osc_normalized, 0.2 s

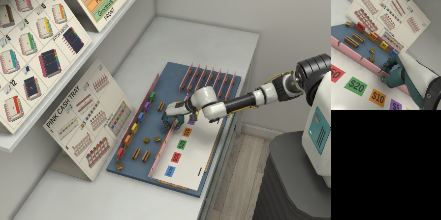R 402 -459 61, 13 -3 -99, 90 -42 13, 15, tips 15 32 124, 24 61 125, 7 62 126, -10 41 59, -21 40 54. Base. Camera 565 656 1261, -9 -71 -70, -99 14 -2

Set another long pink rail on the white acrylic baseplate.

[0.000, 0.000, 0.017, 0.000, 0.000, 0.000, 0.71, 0.000, 0.008, 0.001, 0.000, 0.000, 0.000, 0.000, -0.008, 0.001, 0.001, -0.001, 0.018, 0.001, -0.009, 0.017, 0.000, 0.000, 0.000]
